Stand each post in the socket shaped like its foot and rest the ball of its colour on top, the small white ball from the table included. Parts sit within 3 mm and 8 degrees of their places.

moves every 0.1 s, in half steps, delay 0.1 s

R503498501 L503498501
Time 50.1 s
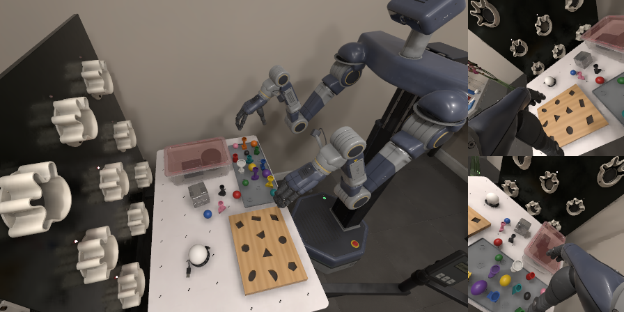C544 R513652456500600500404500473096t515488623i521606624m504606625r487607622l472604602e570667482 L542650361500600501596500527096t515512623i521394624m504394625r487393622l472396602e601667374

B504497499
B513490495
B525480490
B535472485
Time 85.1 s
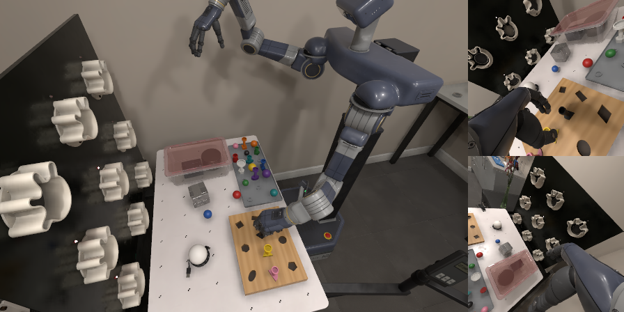C544 R472576476501600500426501433096t515488623i521606624m504606625r487607622l472604602e516587530 L525686352499600501599501484041t515481625i524425625m507425625r490461565l479461559e587680391

L491492612502496499500r500499501
L491494612
L490496610500498500500
L490498610500496500500
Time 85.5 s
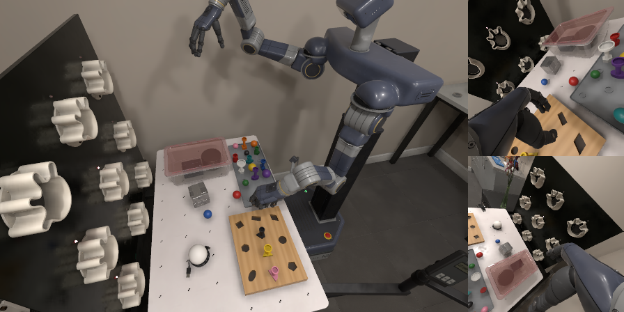C544 R472576476501600500426501433096t515488623i521606624m504606625r487607622l472604602e516587530 L522684377499600501599501487041t515481625i524425625m507425625r490460566l479461559e594684402

L490500610500496500500
L490502610500496500500
L490502610
L493506611502498499500
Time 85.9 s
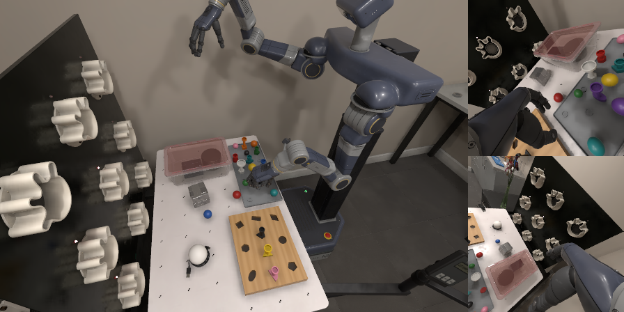C544 R472576476501600500426500433096t515488623i521606624m504606625r487607622l472604602e516587530 L520685401500600500599500490041t515481625i524425625m507425625r490460566l479461559e601685407

L493510611502496499500
L493514605
L492514590500498500500
L496516568
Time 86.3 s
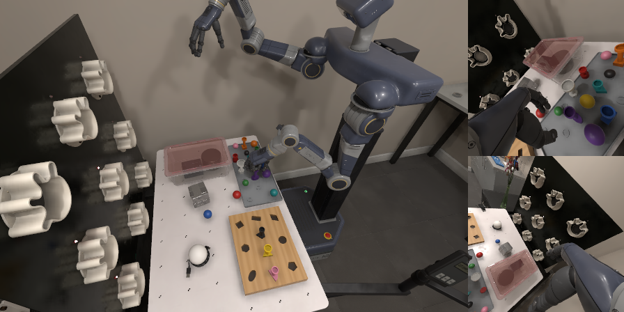C544 R472576476501600500426500433096t515488623i521606624m504606625r487607622l472604602e516587530 L518687424500600501600500492041t515481625i524425625m507425625r490460566l479461559e603685407

L498520542
L500520519
L502514506
L502506499
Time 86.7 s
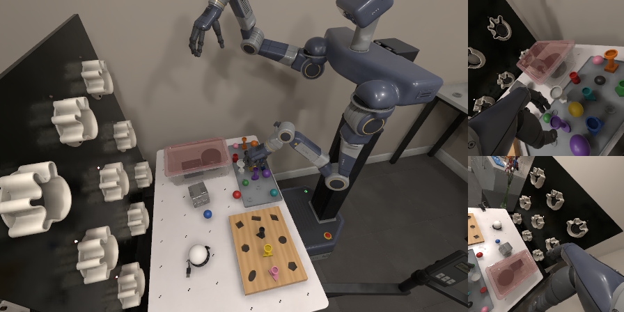C544 R472576476501600500426500433096t515488623i521606624m504606625r487607622l472604602e516587530 L517691432501600500600499492041t515481625i524425625m507425625r490460566l479461559e602685407

L502502499
hold
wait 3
L501498497
L503500497
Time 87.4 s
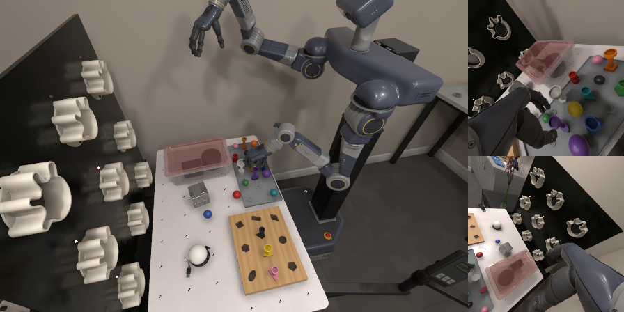C544 R472576476501600500426500433096t515488623i521606624m504606625r487607622l472604602e516587530 L517692432501600501600500492041t515481625i524425625m507425625r490460566l479461559e603685407

L503500497
hold
hold
L502518499
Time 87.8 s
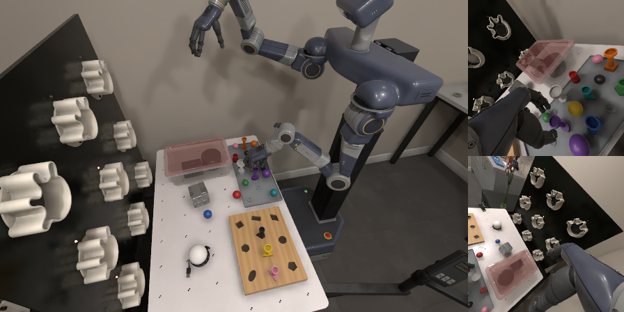C544 R472576476501600500426500433096t515488623i521606624m504606625r487607622l472604602e516587530 L517692432500600501600500492041t515481625i524425625m507425625r490460566l479461559e604685407

L502536499
L501536497
L501522497
L502510499
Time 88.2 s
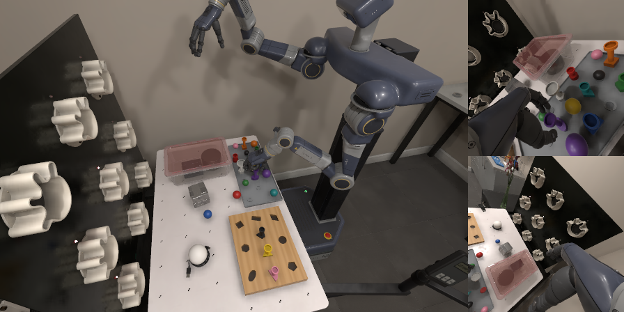C544 R472576476501600500426500433096t515488623i521606624m504606625r487607622l472604602e516587530 L517698432501600501600499492041t515481625i524425625m507425625r490460566l479461559e607685408

L502502499
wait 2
Lt500494500i500504500m500504500
Li500505500m500505500
Lt500494500i500505500m500505500
